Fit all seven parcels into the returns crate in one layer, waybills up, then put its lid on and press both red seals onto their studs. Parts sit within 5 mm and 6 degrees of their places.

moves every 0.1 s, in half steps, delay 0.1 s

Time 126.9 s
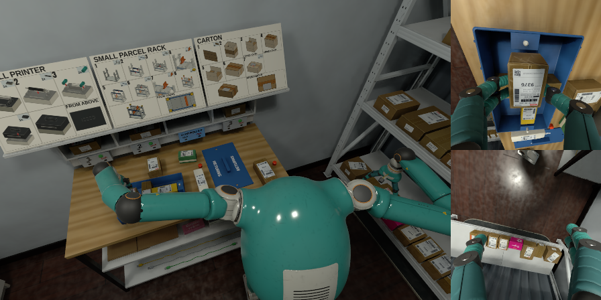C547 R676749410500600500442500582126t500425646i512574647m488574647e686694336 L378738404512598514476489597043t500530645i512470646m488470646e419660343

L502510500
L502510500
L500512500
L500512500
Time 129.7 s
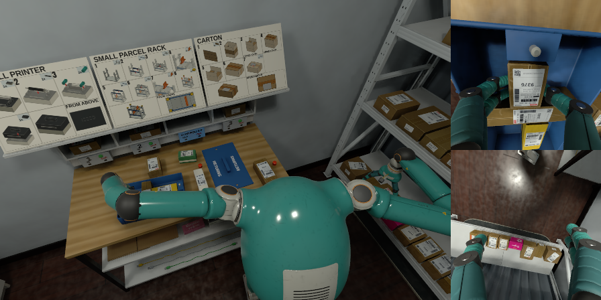C547 R676749410500600500442500582126t500425646i512574647m488574647e686694336 L379755404513598514476489597043t500530645i512470646m488470646e417663347

hold
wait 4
L498500500
hold
L498500500
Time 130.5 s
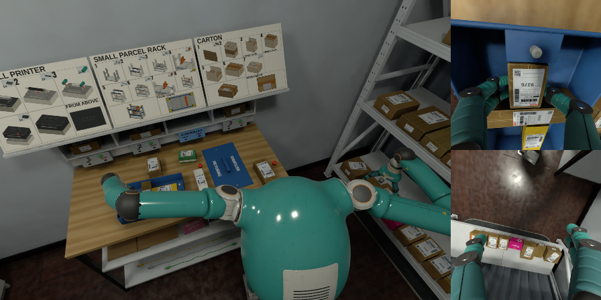C547 R676749410500600500442500582126t500425646i512574647m488574647e686694336 L378756404512598514476489597043t500530645i512470646m488470646e416664348

hold
L500502502
hold
L500502502
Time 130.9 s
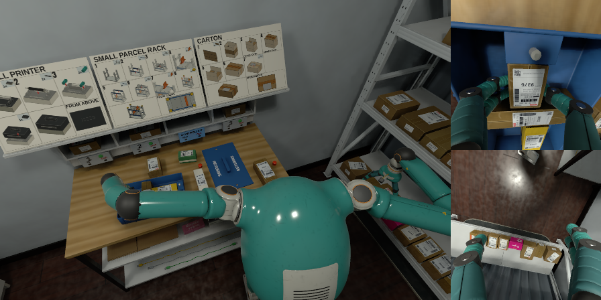C547 R676749410500600500442500582126t500425646i512574647m488574647e686694336 L378756405513598514476489597043t500530645i512470646m488470646e416664348

L500502500
L500502500
L500502500
L500504500
